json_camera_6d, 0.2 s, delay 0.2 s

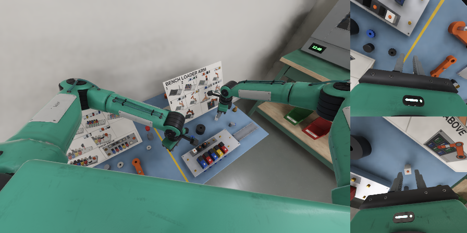R 280 -17 824, 0 59 81, 29 -77 56, 34. L -5 150 639, 0 59 81, -62 63 -47, 25. Base. Camera 716, 0 -59 -81
{"right": {"position": [0.280, -0.017, 0.824], "rotation": [-0.957, -0.233, 0.173, 0.290, -0.773, 0.564], "gripper": 0.034}, "left": {"position": [-0.005, 0.150, 0.639], "rotation": [0.785, 0.501, -0.364, -0.619, 0.633, -0.466], "gripper": 0.025}, "base": [0.000, 0.000, 0.000]}

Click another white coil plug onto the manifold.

{"right": {"position": [0.279, 0.001, 0.845], "rotation": [-0.942, -0.269, 0.200, 0.335, -0.760, 0.556], "gripper": 0.034}, "left": {"position": [-0.005, 0.150, 0.639], "rotation": [0.785, 0.501, -0.364, -0.619, 0.632, -0.466], "gripper": 0.025}, "base": [0.000, 0.000, -0.001]}
